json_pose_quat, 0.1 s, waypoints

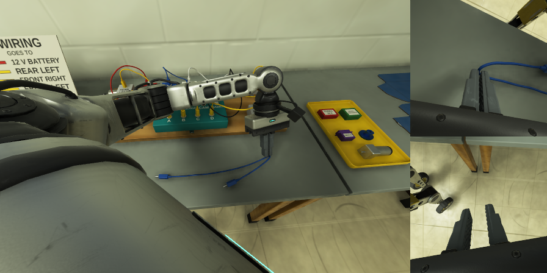R 363 -395 201, 16 25 -95, 84 -55 0, 21. L 405 28 51, -31 -42 -86, -80 60 -1, 2. Base. Head 35 53. Camera 100 43 450, 49 35 -80, 58 -82 0
{"right": {"position": [0.363, -0.395, 0.201], "rotation": [0.073, -0.869, -0.471, -0.134], "gripper": 0.021}, "left": {"position": [0.405, 0.028, 0.051], "rotation": [0.239, 0.427, -0.863, 0.123], "gripper": 0.002}, "base": [0.000, 0.000, 0.000], "head": [0.615, 0.929]}

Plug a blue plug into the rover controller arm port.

{"right": {"rotation": [0.077, -0.868, -0.472, -0.136]}, "left": {"position": [0.443, -0.012, 0.031], "rotation": [0.208, 0.452, -0.858, 0.129], "gripper": 0.000}, "head": [0.598, 0.929]}
